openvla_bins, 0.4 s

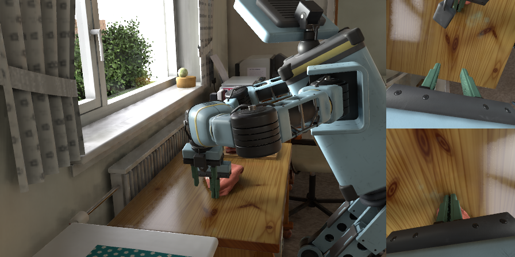R 79 234 1378, 4 97 25, -96 -3 27, 3. L 37 164 1184, 9 90 42, 96 4 -28, 45. Base. Camera 586, -5 -97 -25

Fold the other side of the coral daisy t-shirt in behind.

128 113 125 123 128 128 5 128 128 128 128 128 128 104 128 128 128
